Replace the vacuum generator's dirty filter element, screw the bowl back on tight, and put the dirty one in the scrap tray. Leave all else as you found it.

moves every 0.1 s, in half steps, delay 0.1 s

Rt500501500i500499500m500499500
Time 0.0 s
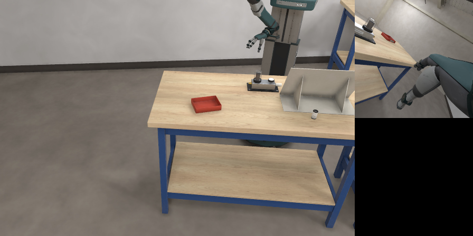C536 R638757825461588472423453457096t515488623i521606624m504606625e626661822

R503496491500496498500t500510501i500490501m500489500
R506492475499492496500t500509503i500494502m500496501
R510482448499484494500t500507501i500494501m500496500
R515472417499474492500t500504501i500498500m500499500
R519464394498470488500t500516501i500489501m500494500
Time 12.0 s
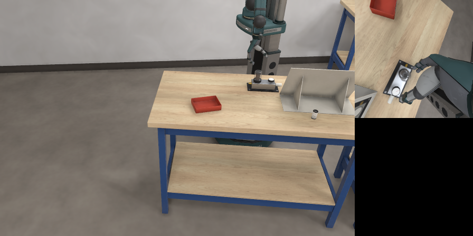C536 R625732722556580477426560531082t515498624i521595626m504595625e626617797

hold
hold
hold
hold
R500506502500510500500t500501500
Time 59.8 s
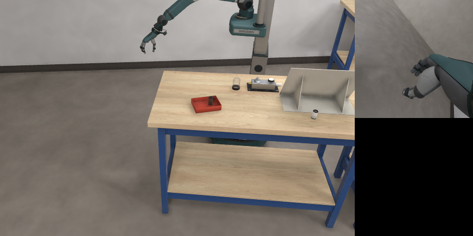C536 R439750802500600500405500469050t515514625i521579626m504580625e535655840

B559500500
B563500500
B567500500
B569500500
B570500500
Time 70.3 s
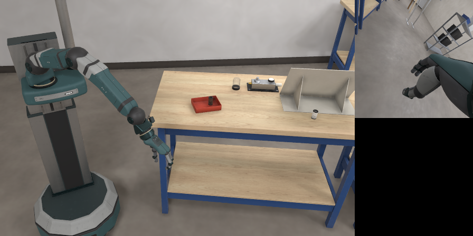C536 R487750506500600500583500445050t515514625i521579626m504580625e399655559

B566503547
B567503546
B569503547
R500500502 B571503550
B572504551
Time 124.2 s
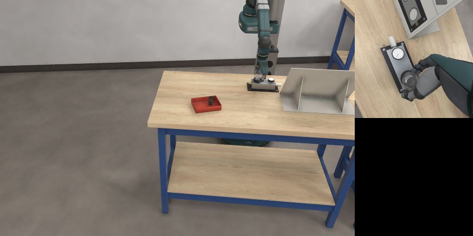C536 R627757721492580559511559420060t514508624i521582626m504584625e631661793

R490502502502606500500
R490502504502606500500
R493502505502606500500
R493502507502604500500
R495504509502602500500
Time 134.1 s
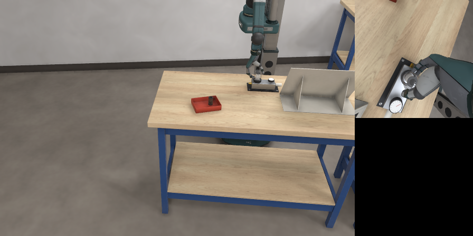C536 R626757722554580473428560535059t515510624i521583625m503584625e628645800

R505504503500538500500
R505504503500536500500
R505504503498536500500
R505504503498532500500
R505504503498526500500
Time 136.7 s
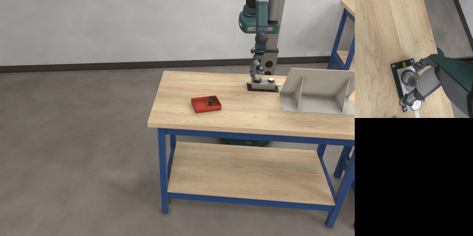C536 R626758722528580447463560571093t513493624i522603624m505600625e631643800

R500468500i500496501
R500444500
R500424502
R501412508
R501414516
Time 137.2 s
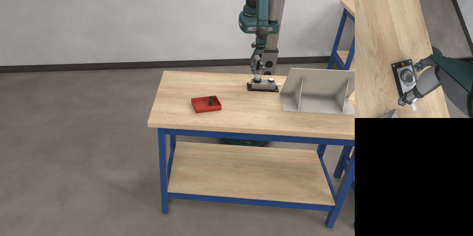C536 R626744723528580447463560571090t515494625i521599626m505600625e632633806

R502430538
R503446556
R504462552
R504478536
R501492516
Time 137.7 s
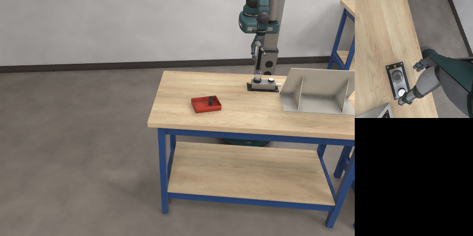C536 R627728734528580446463560571090t515494625i521599626m505600625e633620818

R501498504
hold
hold
hold
hold
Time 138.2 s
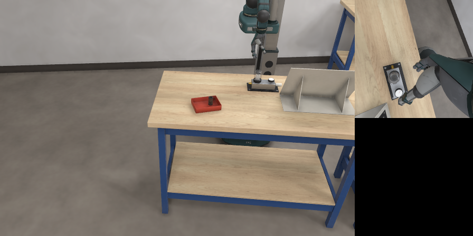C536 R627728735528580447463560571090t515494625i521599626m505600625e633620818

hold
hold
hold
hold
hold
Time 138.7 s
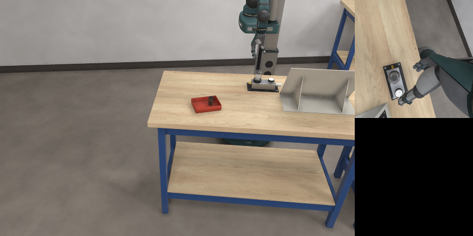C536 R627728735528580447463560571090t515494625i521599626m505600625e633620818

done
